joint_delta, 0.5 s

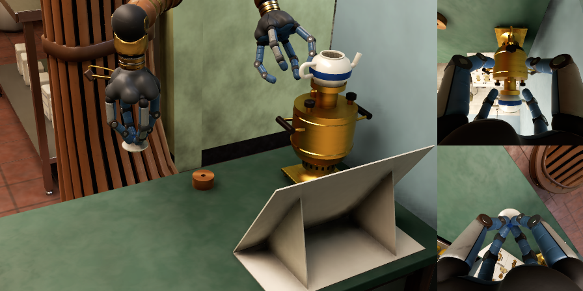R joints -67 41 122 115 -34 -90 -133, 436 -355 210, 0 0 -100, 32 95 0, 10, tips 0 -15 179, 15 1 179, 0 14 179, -14 1 179. L joints 3 -24 -3 121 22 -54 -76, 541 144 269, 67 -32 -68, -14 84 -53, 95, tips 0 57 179, 57 0 178, 0 -57 179, -57 0 179. Torso joints 621. Base. Camera 1426 -1226 908, -56 67 -48, 76 65 3

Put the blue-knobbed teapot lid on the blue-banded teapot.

R488528392520433437489490t500512493i484497491m500484491r516498491 L500500500500500500500499t500500500i500500500m500499500r500500500 B500500500
